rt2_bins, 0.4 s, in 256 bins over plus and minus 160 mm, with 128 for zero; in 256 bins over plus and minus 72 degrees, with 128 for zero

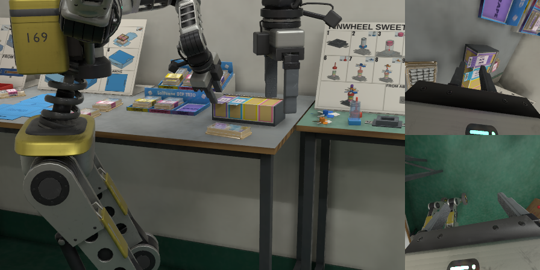R 378 -410 223, 0 0 -100, 0 -100 0, 110. L 368 242 90, 36 50 -79, 44 65 62, 33. Base. Camera 127 -1309 435, 12 95 -29, 99 -13 -2

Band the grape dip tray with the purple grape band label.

0 128 128 128 128 128 128 0 134 136 116 128 128 128 179 128 128 128
